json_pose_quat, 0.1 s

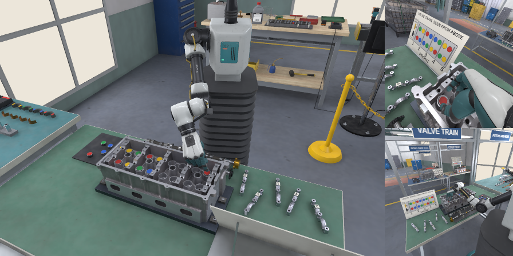R 617 -75 162, -5 37 -93, 99 14 0, 18, tips 15 23 124, 16 70 126, 6 43 69, -10 42 59, -22 40 54. Base. Camera 1368 -18 853, -82 -11 -57, -12 99 -3
{"arm": {"position": [0.617, -0.075, 0.162], "rotation": [0.142, -0.644, -0.741, -0.127], "gripper": 0.018, "thumb": [0.015, 0.023, 0.124], "index": [0.016, 0.070, 0.126], "middle": [0.006, 0.043, 0.069], "ring": [-0.010, 0.042, 0.059], "little": [-0.022, 0.040, 0.054]}, "base": [0.000, 0.000, 0.000]}

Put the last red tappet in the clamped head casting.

{"arm": {"position": [0.609, -0.116, 0.190], "rotation": [0.136, -0.650, -0.738, -0.124], "gripper": 0.019, "middle": [0.006, 0.044, 0.073], "ring": [-0.010, 0.041, 0.063], "little": [-0.021, 0.040, 0.057]}}
